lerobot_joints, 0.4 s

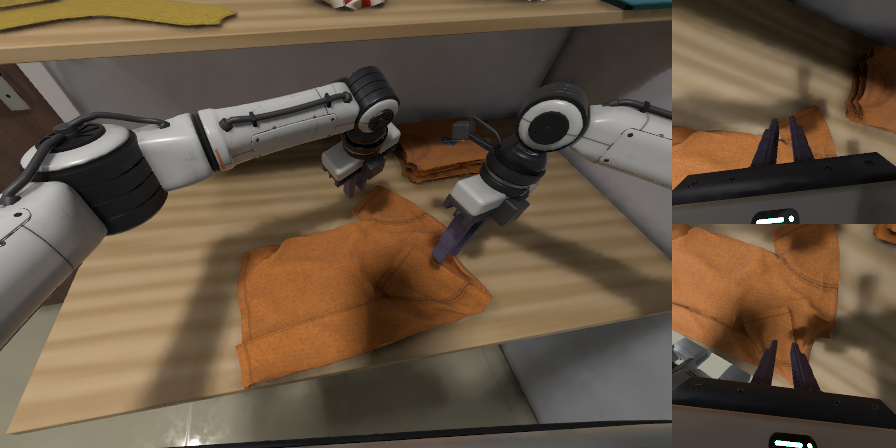R joints 73 56 -77 111 88 -86 28, 416 -217 861, -3 16 -99, 43 -89 -16, 25. L joints 81 -3 -86 63 62 -81 -78, 584 -66 863, 35 -1 -94, 52 -83 20, 20. Torso joints 331. Base. Head -3 52. Camera 145 -4 1294, 62 -3 -78, -5 -100 0
{"right_j1.pos": 73.5, "right_j2.pos": 56.4, "right_j3.pos": -77.0, "right_j4.pos": 111.2, "right_j5.pos": 88.4, "right_j6.pos": -86.1, "right_j7.pos": 27.7, "right_grip.pos": 19, "left_j1.pos": 81.3, "left_j2.pos": -3.5, "left_j3.pos": -86.4, "left_j4.pos": 63.1, "left_j5.pos": 61.6, "left_j6.pos": -81.3, "left_j7.pos": -78.5, "left_grip.pos": 15, "t1.pos": 331.0, "forward.pos": 0.0, "left.pos": 0.0, "turn_left.pos": 0.0, "pan.pos": -3.0, "tilt.pos": 51.6}

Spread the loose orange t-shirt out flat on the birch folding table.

{"right_j1.pos": 75.2, "right_j2.pos": 51.2, "right_j3.pos": -77.6, "right_j4.pos": 103.8, "right_j5.pos": 87.1, "right_j6.pos": -89.0, "right_j7.pos": 15.7, "right_grip.pos": 35, "left_j1.pos": 80.9, "left_j2.pos": 3.2, "left_j3.pos": -84.9, "left_j4.pos": 73.9, "left_j5.pos": 63.9, "left_j6.pos": -89.5, "left_j7.pos": -68.3, "left_grip.pos": 35, "t1.pos": 331.0, "forward.pos": 0.0, "left.pos": 0.0, "turn_left.pos": 0.0, "pan.pos": -2.9, "tilt.pos": 51.6}
